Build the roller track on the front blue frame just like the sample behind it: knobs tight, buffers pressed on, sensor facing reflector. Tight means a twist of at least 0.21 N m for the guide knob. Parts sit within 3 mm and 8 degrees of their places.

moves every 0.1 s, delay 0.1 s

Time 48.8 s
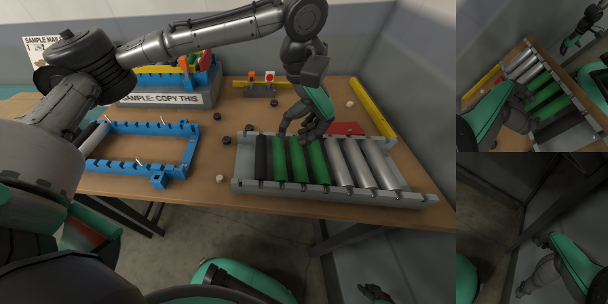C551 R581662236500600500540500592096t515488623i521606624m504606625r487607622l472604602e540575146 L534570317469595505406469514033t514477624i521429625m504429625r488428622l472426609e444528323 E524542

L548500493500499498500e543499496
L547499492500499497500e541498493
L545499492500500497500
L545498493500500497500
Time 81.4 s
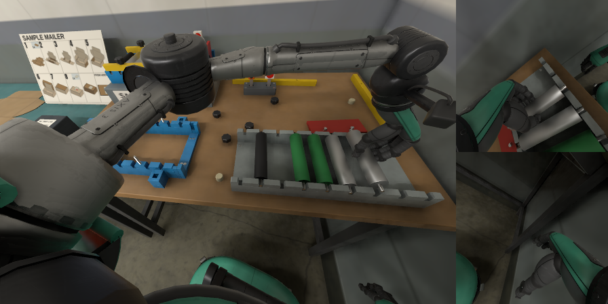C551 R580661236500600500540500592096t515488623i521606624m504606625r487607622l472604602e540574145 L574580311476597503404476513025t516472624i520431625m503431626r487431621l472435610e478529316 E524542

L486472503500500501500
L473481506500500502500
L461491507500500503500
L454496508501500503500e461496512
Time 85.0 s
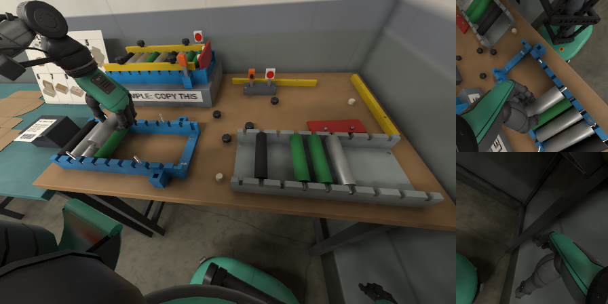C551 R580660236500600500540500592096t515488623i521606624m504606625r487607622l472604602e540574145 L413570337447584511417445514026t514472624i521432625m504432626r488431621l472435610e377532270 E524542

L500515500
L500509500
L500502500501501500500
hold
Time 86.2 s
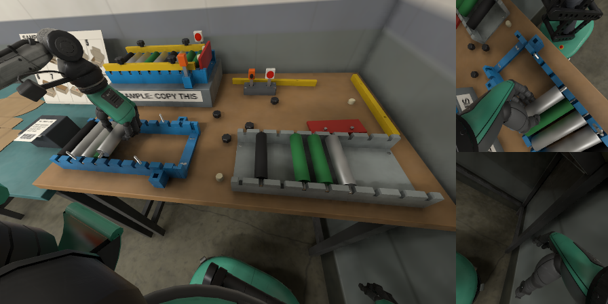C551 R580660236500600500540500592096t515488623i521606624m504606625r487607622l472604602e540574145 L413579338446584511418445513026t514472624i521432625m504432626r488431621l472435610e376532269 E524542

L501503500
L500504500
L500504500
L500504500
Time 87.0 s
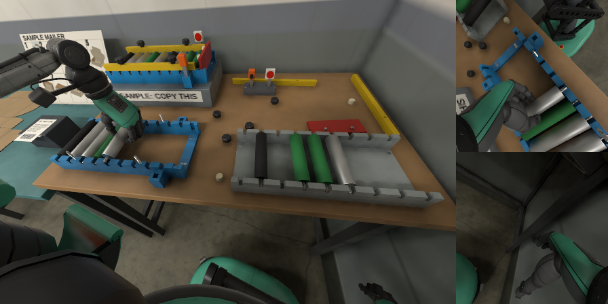C551 R580660236500600500540500592096t515488623i521606624m504606625r487607622l472604602e540574145 L413583338446584511418445513026t515472624i521432625m504432626r488432621l472435610e376532270 E524542

L500505501t501469488m501509497r500504499
L499505500
L499504500
L500504500
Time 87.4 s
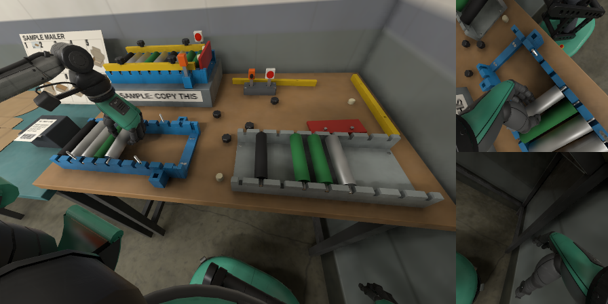C551 R580660236500600500540500592096t515488623i521606624m504606625r487607622l472604602e540574145 L413585338446584511418445513026t515472624i521432625m505432625r488432621l472435610e376532269 E524542

L500504500
L500503500
L500502500
hold
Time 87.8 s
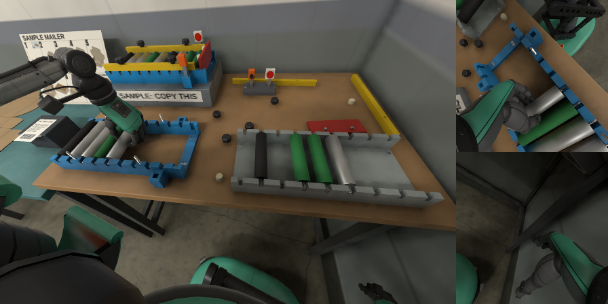C551 R580660236500600500540500592096t515488623i521606624m504606625r487607622l472604602e540574145 L413587338446584510418445513026t515472624i521432625m505432626r488432621l472435610e376532269 E524542

hold
hold
L501501500t500484496i500509498m500505499r500502499
L502501499t500501500i500501500m500501500r500501500
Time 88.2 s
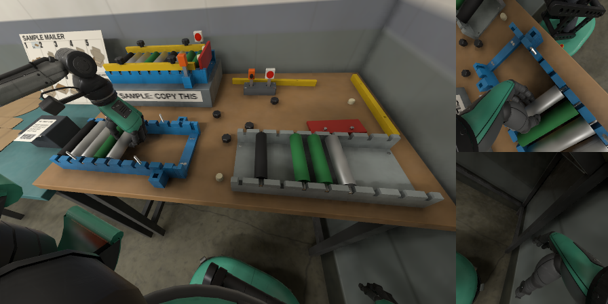C551 R580660236500600500540500592096t515488623i521606624m504606625r487607622l472604602e540574145 L413587338446583510418445513026t515472624i521432625m505432626r488432621l472435610e376532270 E524542

L502499499i500499500m500499500r500499500l500499500
L502497499t500501500i500498500m500498500r500498500l500498500
L506492499i500497500m500497500r500497500l500497500
L510485498t500501500i500497500m500497500r500496500l500496500
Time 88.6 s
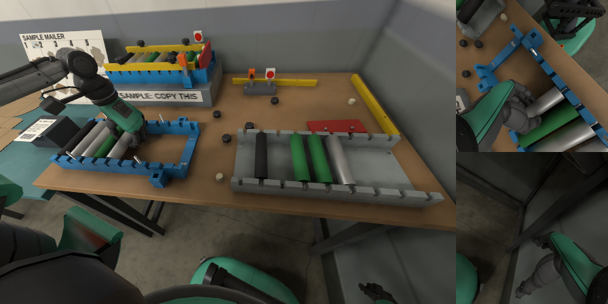C551 R580660236500600500540500592096t515488623i521606624m504606625r487607622l472604602e540574145 L414586338446583510418445513031t515475625i521430625m505430626r488431621l472434610e377532270 E524542

L517478497t500502500r500498500
L524473496t500503500i500501500m500500499l500493500
L530474494i500501500
L534477493500499499500
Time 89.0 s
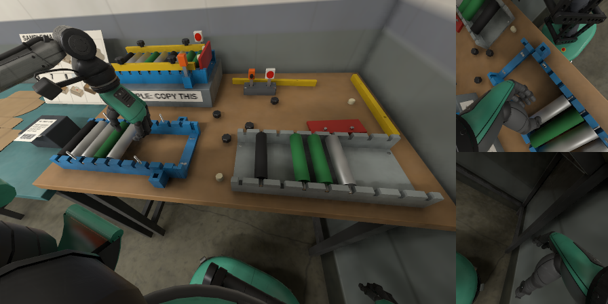C551 R580660236500600500540500592096t515488623i521606624m504606625r487607622l472604602e540574145 L422577336446584511417445513034t515477624i521428625m505428625r488428621l472428610e377532273 E524542

L539484493l500499499
L543491493499499498500
L545495492
L545496491499500498500
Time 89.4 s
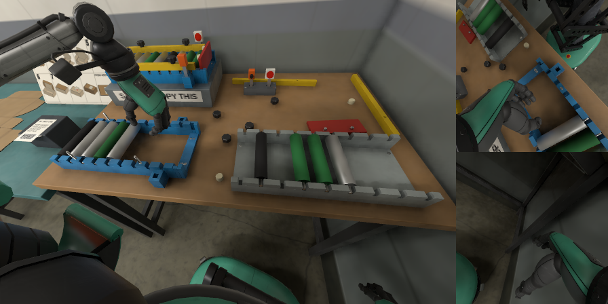C551 R580660236500600500540500592096t515488623i521606624m504606625r487607622l472604602e540574145 L440571333448585510416447513035t515478624i521429625m505429625r488428621l472426609e381531282 E524542

L545498491499500497500m499500500e517495526
L545499492e519494527
L545499491500499498500e521494527
L544499490500499497500e522496525
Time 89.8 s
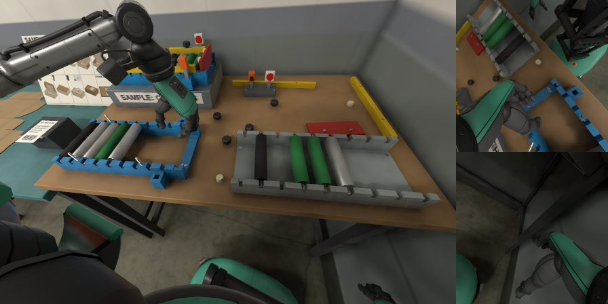C551 R581662236500600500540500592096t515488623i521606624m504606625r487607622l472604602e540575146 L460571330450586509415449513035t515478624i521429625m504429625r488428621l472426609e389530295 E524542

L545498490e525496526
L545499491499500497500e529495526
L545499492499499497500
L545497492500499497500
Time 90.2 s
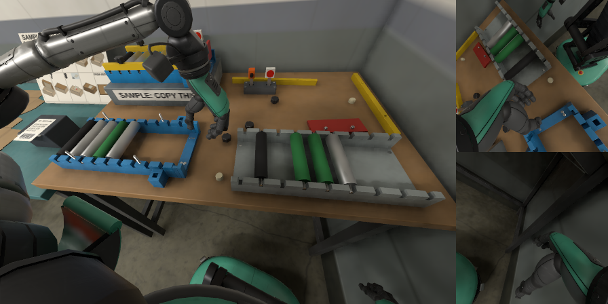C551 R580660235500600500540500592096t515488623i521606624m504606625r487607622l472604602e540573145 L480569325453588507413452513035t515478624i521429625m504429625r488428621l472426609e400526306 E524542

L545499491
L545499491500500498500
L546499492499499497500
L545500492499499497500
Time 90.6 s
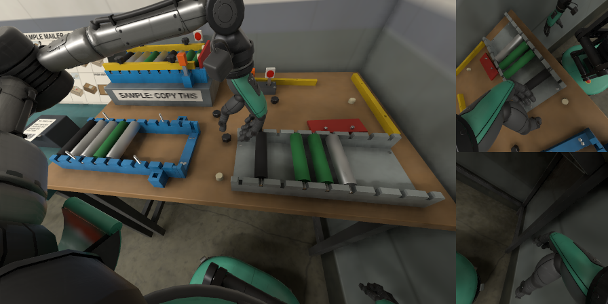C551 R580660236500600500540500592096t515488623i521606624m504606625r487607622l472604602e540573145 L500568321455589507412454512035t515478624i521429625m504429625r488428621l472426609e416525316 E524542

L538507492e532498510
L530515494500500498500e524501506
L519522496
L509527498
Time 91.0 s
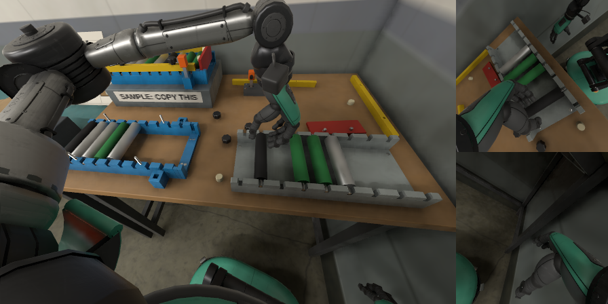C551 R580661236500600500540500592096t515488623i521606624m504606625r487607622l472604602e540574146 L516574319457590506411457512035t515478624i521429625m504429625r488428621l472426609e431526321 E524542

L503525499
L501518500
L500510500
hold
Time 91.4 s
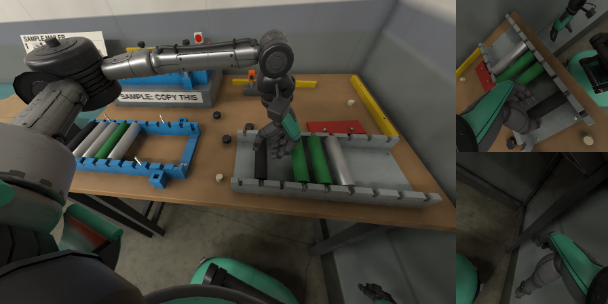C551 R580661236500600500540500592096t515488623i521606624m504606625r487607622l472604602e540574146 L517583318457590505411457512035t515478624i521429625m504429625r488428621l472426609e433530322 E524542

hold
hold
L499501500
L498502500
L497504500
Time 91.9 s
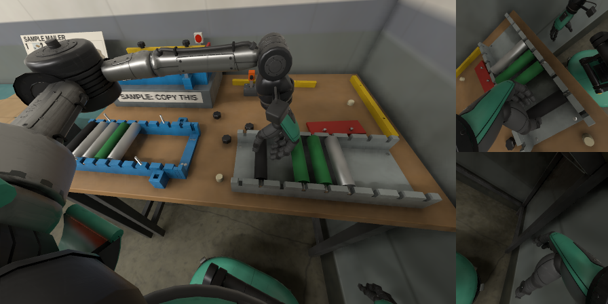C551 R580661236500600500540500592096t515488623i521606624m504606625r487607622l472604602e540574146 L517584318458590506410457512035t515478624i521429625m504429625r488428621l472426609e433530322 E524542

L497504500
L497504500
L497504500
L497504500
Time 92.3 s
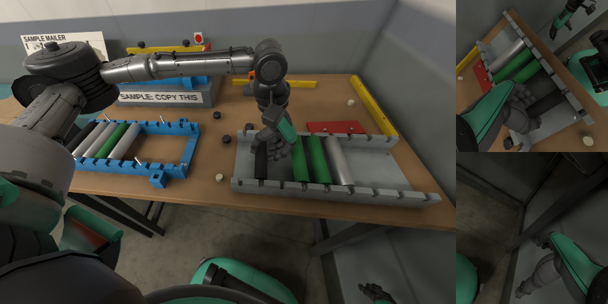C551 R580661236500600500540500592096t515488623i521606624m504606625r487607622l472604602e540574146 L516586318458590506410457512035t515478624i521429625m504429625r488428621l472426609e431531321 E524542

L497504500
L498503500
hold
hold
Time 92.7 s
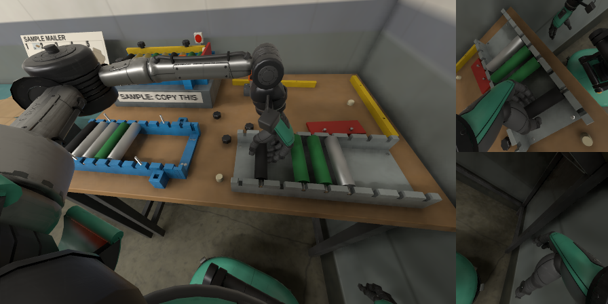C551 R580661236500600500540500592096t515488623i521606624m504606625r487607622l472604602e540574146 L515587318458590506410457512035t515478624i521428626m504428625r488428621l472426609e430532321 E524542

Lm501501500
Li500501500
Lt500495500m501500500r500504500l500506500
Lm499500500
Lt500495500m499500500r500504500l500505500
Lt500495500r500499500l500505500
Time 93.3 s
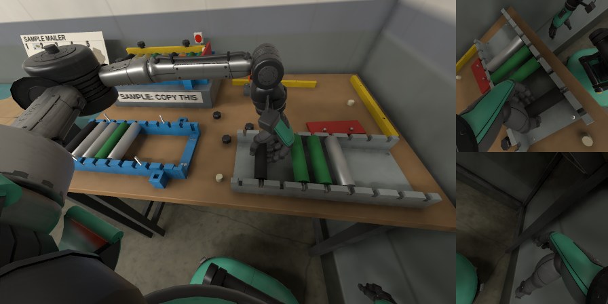C551 R580661236500600500540500592096t515488623i521606624m504606625r487607622l472604602e540574146 L515587318458590506410457512031t515475624i521429626m504428625r487430621l472430609e430532321 E524542

Lt501495499i500503500m500501500r500501500l500501500
Lt502483495i500510498m501505499r500502500
Lt503473490i500516496m501508498r500504499
Lt503470488i499518495m500509497r500505499
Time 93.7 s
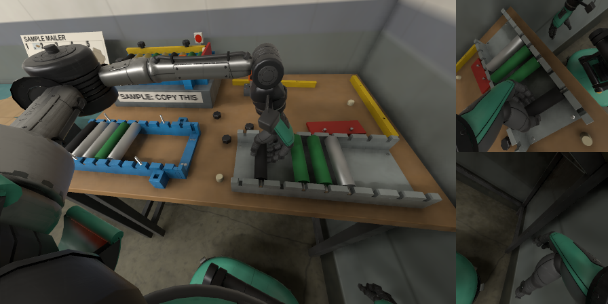C551 R580661236500600500540500592096t515488623i521606624m504606625r487607622l472604602e540574146 L515587318458590506410457512028t515472624i521430626m504429625r487430622l472433609e430532321 E524542

L500500500t503469487i499519494m500510497l500501500
Lt503470488
Lr501505499
hold
hold
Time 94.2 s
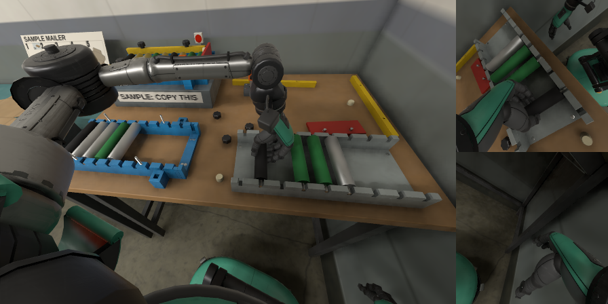C551 R580661236500600500540500592096t515488623i521606624m504606625r487607622l472604602e540574146 L515587318458590506410457512026t515471624i521431625m504430625r487430622l472433609e430532321 E524542

L500492500
L500482500
L500470500e500485500
L499463500
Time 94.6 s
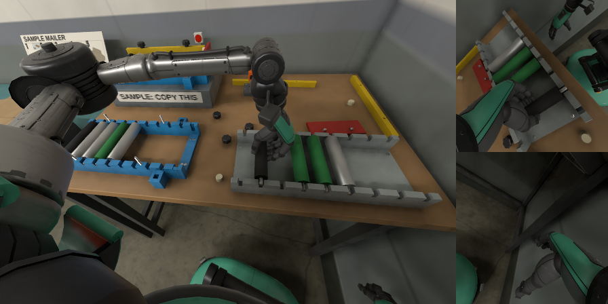C551 R580661236500600500540500592096t515488623i521606624m504606625r487607622l472604602e540574146 L515584318457590506410457512026t515471624i521430625m504430625r488430622l472433609e430531321 E524542

L494464501
L486470502
L473481504501500501500
L462490507501501502500
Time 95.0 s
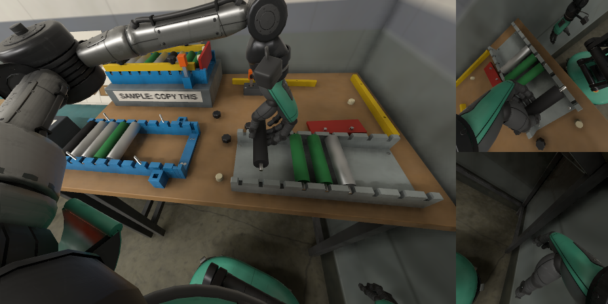C551 R580661236500600500540500592096t515488623i521606624m504606625r487607622l472604602e540574145 L512569319458590506410457512026t516471624i521430625m504430625r488431622l472433609e428525320 E524542

L456496509
L455500510500501502500e463502483
L455501509500501503500e463501480
L456500508
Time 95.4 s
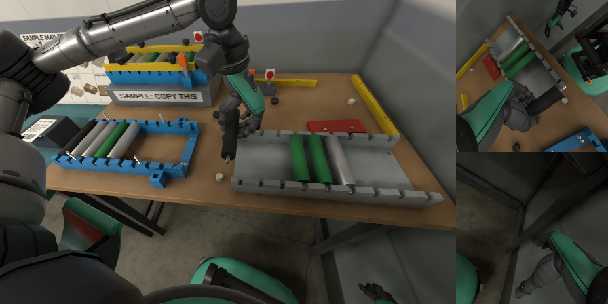C551 R580660236500600500540500592096t515488623i521606624m504606625r487607622l472604602e540574145 L494567322456589507411455512026t516471624i521430625m504430625r488431622l472433609e412525314 E524542

L455499508501500502500
L455500508501501503500
L455498508500501503500
L455498508500501503500
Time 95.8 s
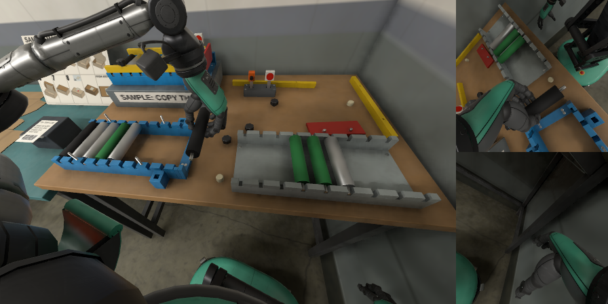C551 R580662236500600500540500592096t515488623i521606624m504606625r487607622l472604602e540574146 L474568327453588509413453513026t516471624i521430625m504430625r488431622l472433609e398528304 E524542

L455499508
L454499509501500502500
L454499509501500503500
L456499510500501503500
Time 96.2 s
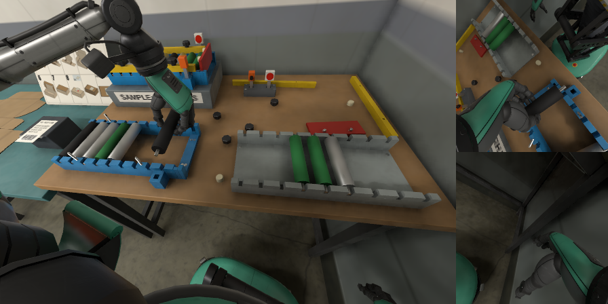C551 R580661236500600500540500592096t515488623i521606624m504606625r487607622l472604602e540574146 L454568330451587510414450513026t516471624i521430625m504430625r488431622l472433609e387530292 E524542

L456498510500501502500
L456499509501501502500t501470488r500505499e488506477
L458503508501501503500e490507479
L463508507e492506482
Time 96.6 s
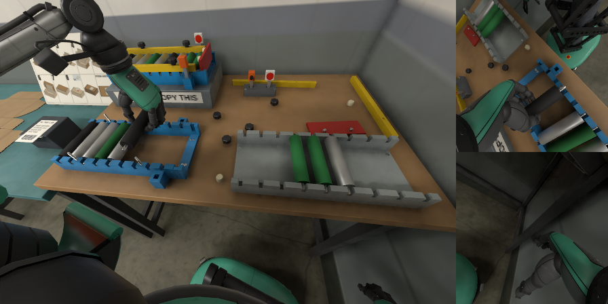C551 R580661236500600500540500592096t515488623i521606624m504606625r487607622l472604602e540574146 L434567334449585511416448514026t516471624i521430625m504430625r488431622l472433609e380531280 E524542

L476514505
L489520502
L497519501
L500516500
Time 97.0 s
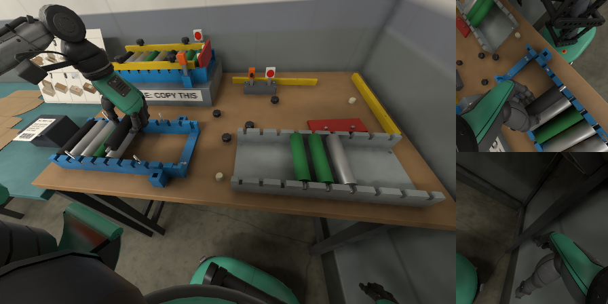C551 R580660235500600500540500592096t515488623i521606624m504606625r487607622l472604602e540573145 L422572336447584512417446514026t516471624i521430625m504430625r487432622l472433609e378531274 E524542

L502509500
hold
hold
hold
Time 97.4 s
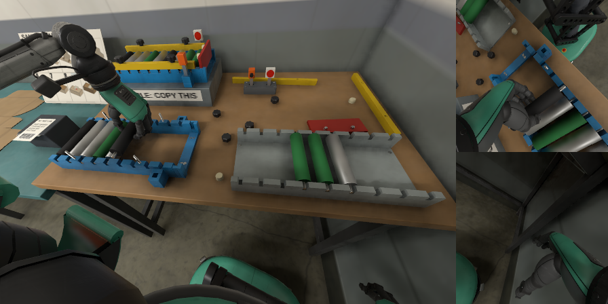C551 R580660235500600500540500592096t515488623i521606624m504606625r487607622l472604602e540573145 L422577336447584512417446514026t516471624i521430625m504430625r487432622l472433609e378531273 E524542

L500500499
L500502500
L500503500
L500503500
L500503500t500470488
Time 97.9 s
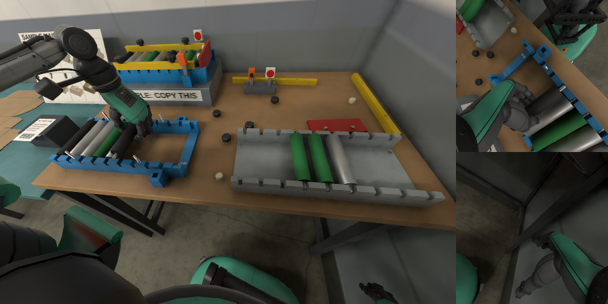C551 R580660235500600500540500592096t515488623i521606624m504606625r487607622l472604602e540573145 L422578336447584512417446514026t516471624i521430625m504430625r487432622l472433609e378531273 E524542

L500504500
L500505500
L500505500
L500504500
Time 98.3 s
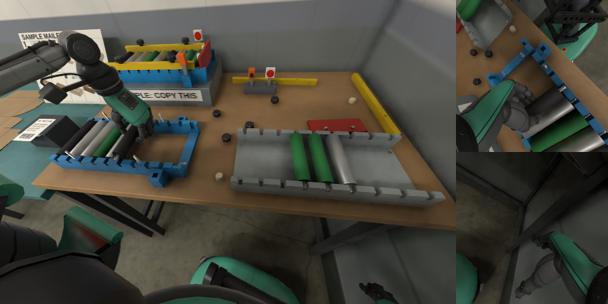C551 R580660235500600500540500592096t515488623i521606624m504606625r487607622l472604602e540573145 L422580337447584512417446514026t515471624i521430625m504430625r487432622l472433609e377531273 E524542

L501504500
L501505500500500501500
L500505500
L500499500500500500500
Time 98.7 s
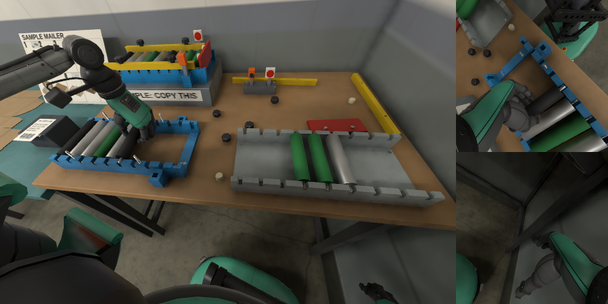C551 R580660236500600500540500592096t515488623i521606624m504606625r487607622l472604602e540573145 L422582337446583512418445514025t516471624i521430625m504431625r487433621l472433609e377531273 E524542

L499496500
hold
Lt498470488m501508498
hold
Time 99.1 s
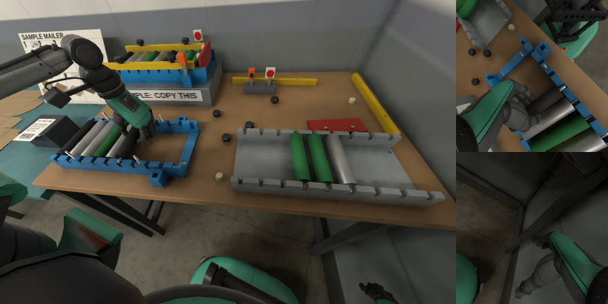C551 R580660235500600500540500592096t515488623i521606624m504606625r487607622l472604602e540573145 L422582337447584512417445514025t516471624i521430625m504431625r487433621l472433609e377531273 E524542

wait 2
L500499499
hold
L500502499
L500504499
L499505499
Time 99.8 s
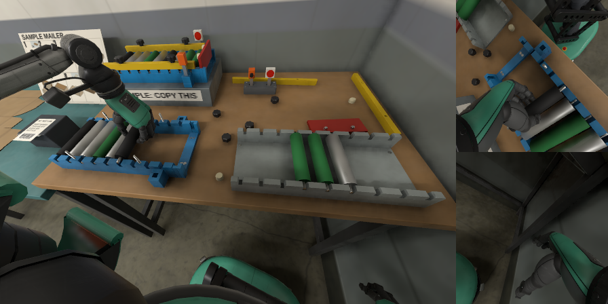C551 R580660235500600500540500592096t515488623i521606624m504606625r487607622l472604602e540573145 L422582336447584513417445513026t516471624i521430625m504431625r487432621l472433609e377531272 E524542

L500497500
hold
hold
L500499500
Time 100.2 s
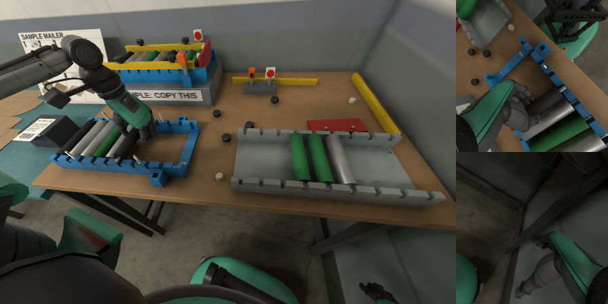C551 R580660235500600500540500592096t515488623i521606624m504606625r487607622l472604602e540573145 L422582336447584512417445514026t514471624i521431625m504430626r487431622l472433609e377531272 E524542

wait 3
L500500500
L500501500i500518495m500509496r501506498
L500503500
L500504500
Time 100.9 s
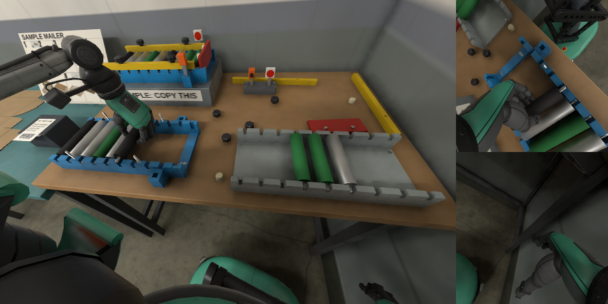C551 R580660235500600500540500592096t515488623i521606624m504606625r487607622l472604602e540573145 L422582336447584512417445514026t514471624i521431625m504430626r488431622l472433609e377531272 E524542

L500504500
L500504499
L500504499
L500505500
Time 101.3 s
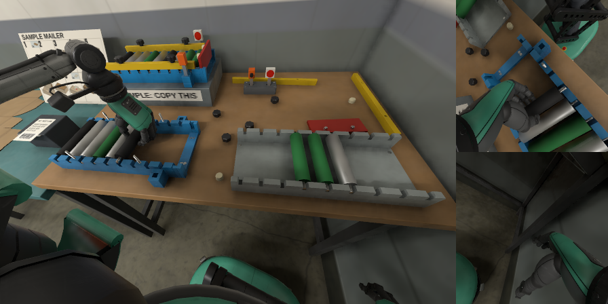C551 R580660235500600500540500592096t515488623i521606624m504606625r487607622l472604602e540573145 L422584336447584512417445514026t514471624i522431625m504430625r488431622l472433609e377531272 E524542

L500505500
L500499500
Lt501471489r500505498
hold
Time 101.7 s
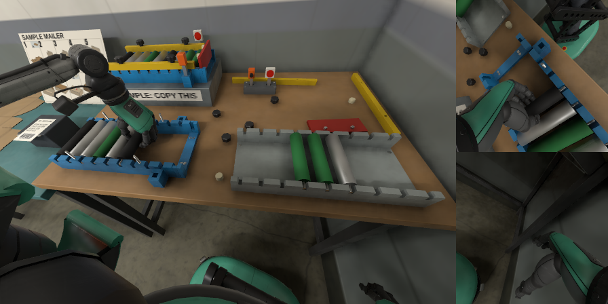C551 R580660235500600500540500592096t515488623i521606624m504606625r487607622l472604602e540573145 L422585336446584512417445514026t514471624i522430625m504430625r488431621l472433609e377531272 E524542

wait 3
L500499499t501473490i499516495m500508497r500504499
L501500499t500488497i500508499m500504499r500502500
L502499499500500500500t500501500i500499500m500499500r500499500
L503497499l500499500
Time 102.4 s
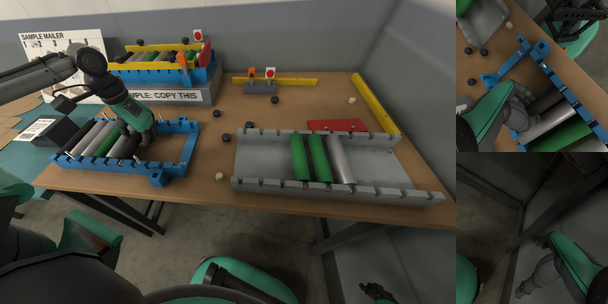C551 R580660235500600500540500592096t515488623i521606624m504606625r487607622l472604602e540573145 L423585336447584512417445513026t514471624i521430626m504430625r487431621l472433609e377531272 E524542

L506490499t500501500i500498500m500498500r500498500l500498500
L510484498t500501500i500498500m500498500r500498500l500497500
L518477497t500504500r500497500l500495500
L525472497t500505500i499500500r500499500l500495500
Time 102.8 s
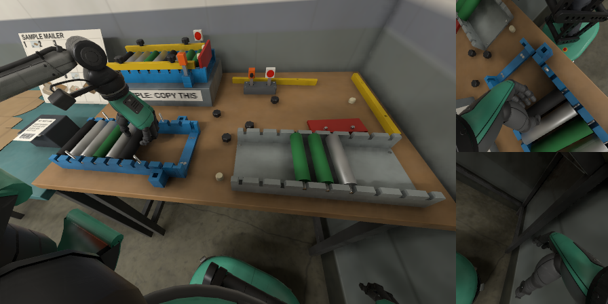C551 R580660235500600500540500592096t515488623i521606624m504606625r487607622l472604602e540573145 L425581336447584512417445513030t515473624i522428626m504428625r487429621l472432609e378531274 E524542

L531473496i500502500m500502500
L534478495500499499500i500502500
L540487493499499498500
L546494492499500497500
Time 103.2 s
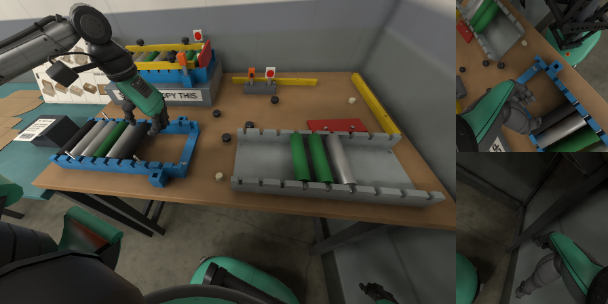C551 R580660235500600500540500592096t515488623i521606624m504606625r487607622l472604602e540573145 L438570334447584512417446513034t514477624i521429626m504428625r488428621l472427609e381530282 E524542

L549498491499500497500
L549499491499499497500
L548500491499499496500e523498528
L548500491500500496500e525497527
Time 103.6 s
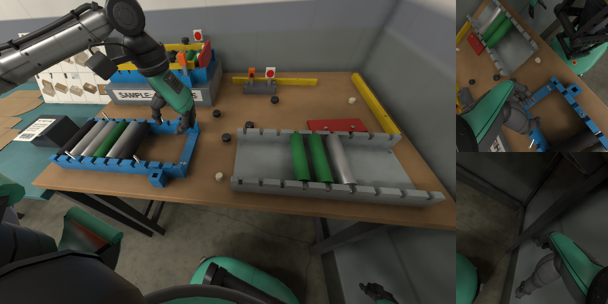C551 R580660235500600500540500592096t515488623i521606624m504606625r487607622l472604602e540573145 L459569330450586510415449513034t514478624i521429626m504429625r488428621l472427609e390530295 E524542

L548499491500500496500e528497527
L547499492499499496500e530498526
L547498492499499497500
L547498492499500497500
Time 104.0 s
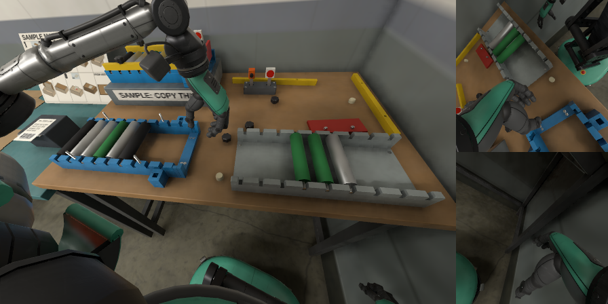C551 R580660235500600500540500592096t515488623i521606624m504606625r487607622l472604602e540573145 L480569326455589509412454513034t514478624i521429626m504429625r488428621l472427609e402529307 E524542

L546499492499500496500
L546500492500500496500
L546499491500500496500e536497515
L546499491499499496500e537496513
